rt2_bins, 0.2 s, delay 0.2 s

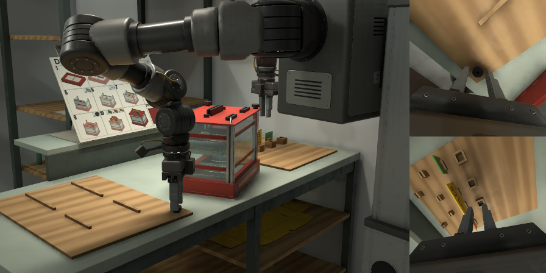R 642 -318 147, 0 0 -100, -100 0 0, 20. L 334 310 34, 0 0 -100, 69 -73 0, 39. Base. Camera -587 957 454, 76 -61 -22, -63 -78 0

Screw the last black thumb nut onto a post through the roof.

0 128 128 128 128 128 128 208 128 128 127 128 128 128 164 128 128 128
